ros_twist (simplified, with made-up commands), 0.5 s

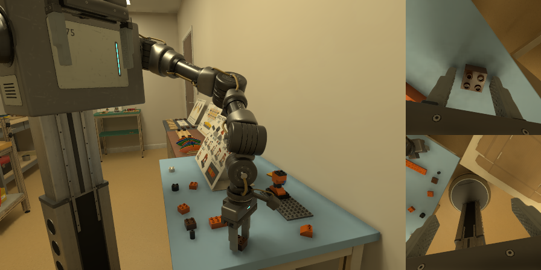R 363 -133 486, 0 0 -100, 0 -100 0, 110. L 535 98 20, 0 0 -100, -11 -99 0, 52. Camera 739 -378 439, -53 81 -23, 84 54 -3

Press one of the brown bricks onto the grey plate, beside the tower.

right_twist: {linear: {x: 0.000, y: 0.000, z: 0.000}, angular: {x: 0.00, y: 0.00, z: 0.00}}
right_gripper: {position: 0.110}
left_twist: {linear: {x: 0.000, y: 0.000, z: 0.000}, angular: {x: 0.00, y: 0.00, z: 0.00}}
left_gripper: {position: 0.020}
